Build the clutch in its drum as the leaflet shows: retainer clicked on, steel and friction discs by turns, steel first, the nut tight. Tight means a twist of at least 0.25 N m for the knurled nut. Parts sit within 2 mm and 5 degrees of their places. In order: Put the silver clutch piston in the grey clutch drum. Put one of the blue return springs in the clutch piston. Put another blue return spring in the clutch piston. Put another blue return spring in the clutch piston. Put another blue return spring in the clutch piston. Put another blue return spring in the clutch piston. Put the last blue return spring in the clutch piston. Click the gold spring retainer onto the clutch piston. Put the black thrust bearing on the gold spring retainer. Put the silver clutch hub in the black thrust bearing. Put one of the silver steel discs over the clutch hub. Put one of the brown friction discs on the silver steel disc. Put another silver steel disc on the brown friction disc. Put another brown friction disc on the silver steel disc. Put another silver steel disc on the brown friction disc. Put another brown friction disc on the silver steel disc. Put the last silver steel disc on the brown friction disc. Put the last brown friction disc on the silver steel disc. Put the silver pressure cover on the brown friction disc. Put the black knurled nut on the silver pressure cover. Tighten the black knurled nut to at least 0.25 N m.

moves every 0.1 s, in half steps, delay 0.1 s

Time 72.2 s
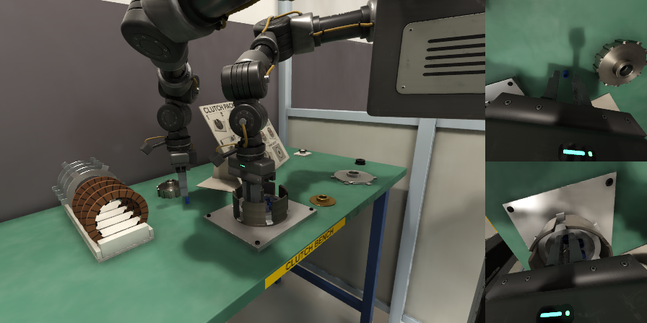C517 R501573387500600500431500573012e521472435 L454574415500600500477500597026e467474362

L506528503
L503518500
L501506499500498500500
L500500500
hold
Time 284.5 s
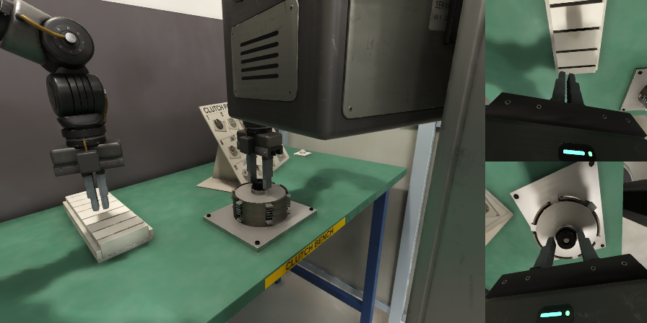C517 R507559392500600500568500427043e539462435 L426556361500600500590500544006e389456324

R501500498500392500500
R500500500498392499500
R502500501500392500500e497480497
R502500501500392500500
R500500500500392500500
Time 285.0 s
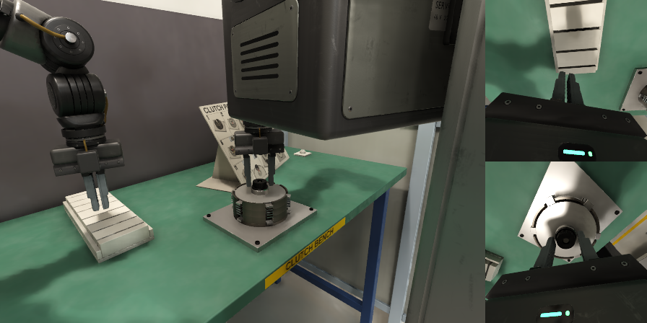C517 R507559392500600500599500514043e537457433 L426556361500600500590500544006e389456324

R498500499500394500500e492480491
R500500500499394502500
R502498501499392502500e502496501
R502500501500392500500
R500500500500392500500
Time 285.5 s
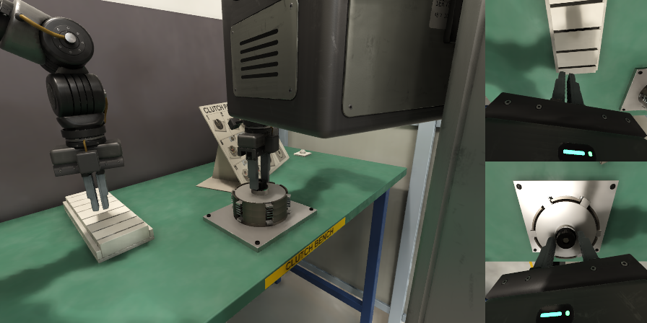C517 R507559392500600500546500589043e536453432 L426556361500600500590500544006e389456324

R500498500500392500500e499496498
R501498498500392500500e505510506
R501500498500394500500
R502502501500394500500
R501500502500392500500
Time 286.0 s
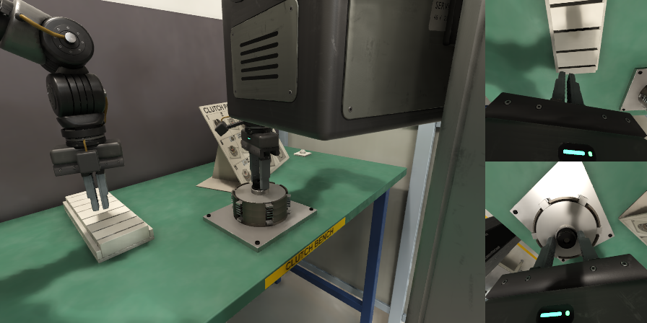C517 R507559392500600500455500589043e536454432 L426556361500600500590500544006e389456324

R500500500500400500500e506508508
R500500500500412500500
R500500500500438500500
R499500502500468500500
hold
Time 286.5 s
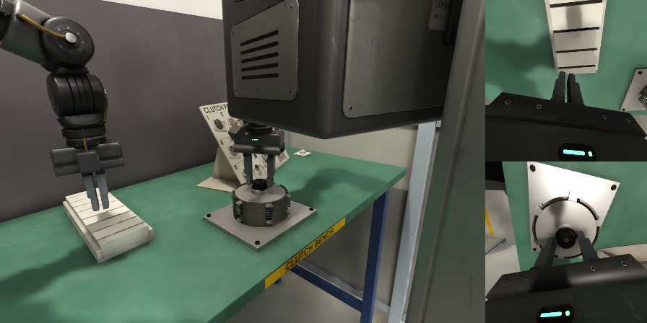C517 R507559392500600500407500536043e536454432 L426556361500600500590500544006e389456324

hold
hold
R502498501500500500460
R502498501500500500460
R500500500500500500460
R501500498500500500466
